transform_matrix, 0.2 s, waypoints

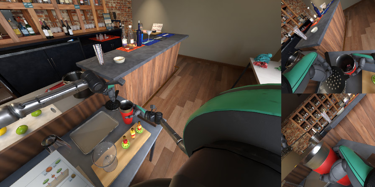R 496 -236 106, 37 92 -13, 93 -38 0, 75, tips 15 6 125, 21 97 125, 4 94 126, -12 93 122, -28 93 108. L 503 -173 258, -2 -6 -100, -84 55 -2, 0, tips 15 -41 123, 17 -53 125, 6 -45 63, -10 -43 56, -22 -42 51. Base. Head -36 39. Camera 70 -50 648, 63 -45 -64, -59 -81 0
right matrix: 0.046 0.926 0.375 0.496 0.120 -0.377 0.918 -0.236 0.992 0.002 -0.128 0.106; gripper: 0.075; thumb: 0.015 0.006 0.125; index: 0.021 0.097 0.125; middle: 0.004 0.094 0.126; ring: -0.012 0.093 0.122; little: -0.028 0.093 0.108
left matrix: -0.545 -0.838 -0.020 0.503 -0.836 0.546 -0.062 -0.173 0.063 -0.017 -0.998 0.258; gripper: 0.000; thumb: 0.015 -0.041 0.123; index: 0.017 -0.053 0.125; middle: 0.006 -0.045 0.063; ring: -0.010 -0.043 0.056; little: -0.022 -0.042 0.051
base: 0.000 0.000 0.000
head: -0.627 0.688

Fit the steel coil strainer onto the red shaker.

right matrix: 0.048 0.926 0.375 0.495 0.122 -0.378 0.918 -0.235 0.991 0.002 -0.131 0.106; gripper: 0.060; thumb: 0.018 0.042 0.120; index: 0.021 0.086 0.127; middle: 0.004 0.080 0.125; ring: -0.012 0.087 0.123; little: -0.028 0.092 0.109
left matrix: -0.578 -0.816 -0.010 0.512 -0.812 0.577 -0.091 -0.252 0.080 -0.044 -0.996 0.249; thumb: 0.016 -0.053 0.119; index: 0.018 -0.040 0.120; middle: 0.006 -0.044 0.064; ring: -0.010 -0.044 0.056; little: -0.021 -0.041 0.051
base: 0.000 0.000 -0.001
head: -0.624 0.688
